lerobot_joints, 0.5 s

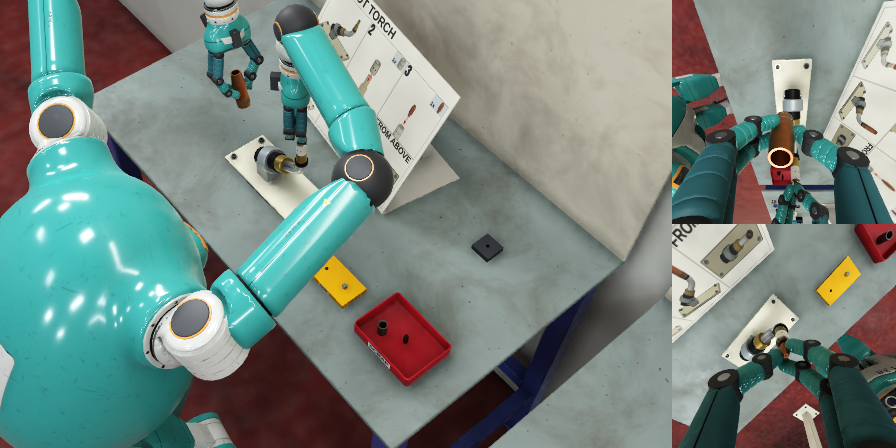R joints 130 25 -70 76 108 -104 -148, 443 85 1024, -6 -8 -100, -63 -77 10, 0, tips 0 -9 144, 12 10 146, -12 1 144. L joints 132 96 -88 118 -57 83 50, 414 243 1027, 0 -26 -97, 100 0 0, 13, tips 0 16 145, 12 -12 146, -12 -16 146. Torso joints 400. Base. Camera -132 -826 2233, 35 47 -81, 82 -57 2
{"right_j1.pos": 130.4, "right_j2.pos": 24.7, "right_j3.pos": -70.5, "right_j4.pos": 76.1, "right_j5.pos": 107.5, "right_j6.pos": -103.7, "right_j7.pos": -148.1, "right_grip.pos": 0, "right_thumb_x.pos": 0.0, "right_thumb_y.pos": -8.8, "right_thumb_z.pos": 144.4, "right_index_x.pos": 11.5, "right_index_y.pos": 10.1, "right_index_z.pos": 146.3, "right_middle_x.pos": -11.5, "right_middle_y.pos": 0.6, "right_middle_z.pos": 144.1, "left_j1.pos": 132.3, "left_j2.pos": 96.3, "left_j3.pos": -88.3, "left_j4.pos": 118.3, "left_j5.pos": -56.8, "left_j6.pos": 82.7, "left_j7.pos": 49.7, "left_grip.pos": 11, "left_thumb_x.pos": 0.0, "left_thumb_y.pos": 16.4, "left_thumb_z.pos": 144.6, "left_index_x.pos": 11.5, "left_index_y.pos": -12.4, "left_index_z.pos": 145.8, "left_middle_x.pos": -11.5, "left_middle_y.pos": -15.8, "left_middle_z.pos": 146.1, "t1.pos": 400.3, "forward.pos": 0.0, "left.pos": 0.0, "turn_left.pos": 0.0}

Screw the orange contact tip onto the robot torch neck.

{"right_j1.pos": 130.2, "right_j2.pos": 24.9, "right_j3.pos": -70.5, "right_j4.pos": 76.5, "right_j5.pos": 107.4, "right_j6.pos": -103.6, "right_j7.pos": -148.0, "right_grip.pos": 0, "right_thumb_x.pos": 0.0, "right_thumb_y.pos": -2.3, "right_thumb_z.pos": 141.2, "right_index_x.pos": 11.5, "right_index_y.pos": 0.5, "right_index_z.pos": 142.4, "right_middle_x.pos": -11.5, "right_middle_y.pos": -1.9, "right_middle_z.pos": 142.5, "left_j1.pos": 132.4, "left_j2.pos": 96.3, "left_j3.pos": -88.3, "left_j4.pos": 118.3, "left_j5.pos": -56.8, "left_j6.pos": 82.7, "left_j7.pos": 49.7, "left_grip.pos": 0, "left_thumb_x.pos": 0.0, "left_thumb_y.pos": -12.7, "left_thumb_z.pos": 128.6, "left_index_x.pos": 11.5, "left_index_y.pos": 8.5, "left_index_z.pos": 135.8, "left_middle_x.pos": -11.5, "left_middle_y.pos": 15.1, "left_middle_z.pos": 129.1, "t1.pos": 400.3, "forward.pos": 0.0, "left.pos": 0.0, "turn_left.pos": 0.0}
